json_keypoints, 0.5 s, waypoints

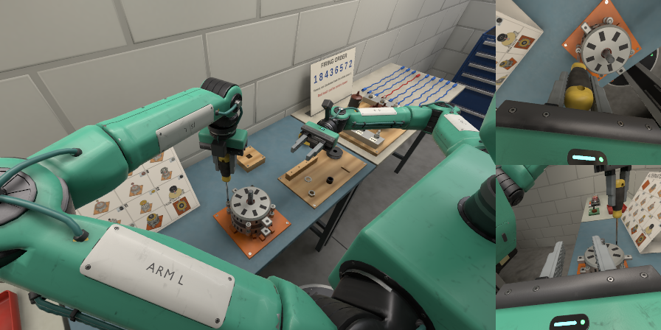R 435 -63 238, -21 98 -5, 98 21 0, 42. L 506 161 246, -1 1 -100, -76 -65 -1, 31. Base. Camera 112 369 700, 57 -41 -71, -58 -82 1
{"right": {"points": [460.7, -180.4, 244.6, 404.8, -69.9, 238.1, 465.8, -56.7, 237.9]}, "left": {"points": [506.2, 158.9, 365.7, 486.0, 143.9, 245.6, 525.1, 177.3, 245.9]}, "base": [0.0, 0.0, 0.000]}

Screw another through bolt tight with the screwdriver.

{"right": {"points": [460.5, -180.6, 244.5, 404.7, -70.1, 238.0, 465.6, -56.9, 237.9]}, "left": {"points": [505.8, 158.9, 366.0, 508.0, 150.2, 245.9, 501.9, 169.7, 246.1]}, "base": [0.0, -0.1, 0.000]}
